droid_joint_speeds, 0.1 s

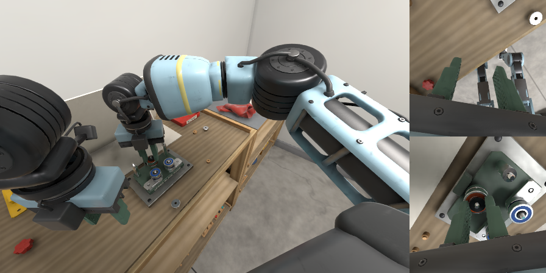R joints 134 3 -106 73 -71 81 75, 540 31 941, 0 0 -100, -15 -99 0, 21. L joints 126 33 -78 127 105 -99 77, 359 103 1003, 0 0 -100, -33 -95 0, 45. Torso joints 380. Base. Camera 203 -28 1290, 71 -25 -66, -33 -94 0

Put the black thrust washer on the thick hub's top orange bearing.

[0.00, 0.00, 0.00, 0.00, 0.00, 0.00, 0.00, 1.00, 0.00, 0.00, 0.00, 0.00, 0.00, 0.00, 0.00, 0.59, 0.000, 0.000, 0.000, 0.00]
